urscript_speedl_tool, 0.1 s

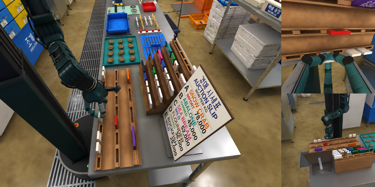R -189 549 367, 3 97 -25, -40 -22 -89, 3, tips 0 -7 151, 6 3 151, -13 8 153. Base. Camera 1411, -2 75 66, 100 3 0

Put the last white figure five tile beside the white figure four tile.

speedl(in_tool([0.001, 0.002, -0.008, 0.00, 0.00, 0.00]), a=5)
rq_move(234)
set_thumb([0.000, 0.000, 0.000])
set_index([0.000, 0.000, 0.000])
set_middle([0.000, 0.000, 0.000])
set_base([0.000, 0.000, 0.00])
